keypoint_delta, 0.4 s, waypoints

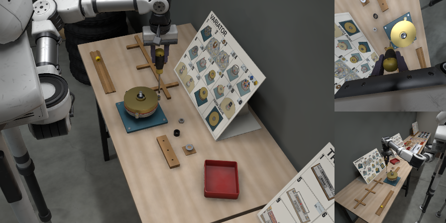R -4 888 1113, 0 100 0, -99 0 -13, 31. Base. Camera 1982, 2 72 70, 100 -3 0

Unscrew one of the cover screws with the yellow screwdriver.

R496500502464501479537501522 B500500500
